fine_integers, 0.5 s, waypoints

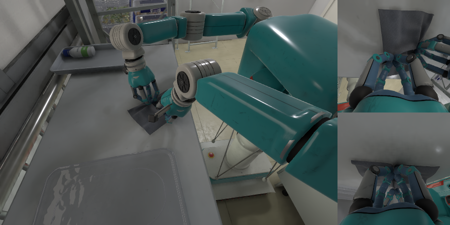R 551 19 930, -18 25 -95, -97 10 21, 3, tips 0 -9 120, 8 0 120, 0 7 119, -4 0 118. L 495 88 944, 26 -38 -89, 95 -9 31, 4, tips 0 8 122, 9 0 122, 0 -9 123, -4 0 121. Camera 523 410 1328, -6 -64 -77, -99 12 -2
55133,1932,93024,-20262,23117,4837,273,0,-945,12042,760,0,12002,0,669,11915,-447,0,11815,49497,8842,94412,20254,17381,-682,430,0,849,12221,893,0,12179,0,-921,12268,-422,0,12114

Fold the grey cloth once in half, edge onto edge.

55133,1975,93024,-20271,23133,4844,0,0,102,11470,-840,0,11002,0,-720,11082,758,0,11106,49712,8580,97346,20253,17380,-683,4935,0,3127,12295,3144,0,12314,0,-3159,12313,-3094,0,12315
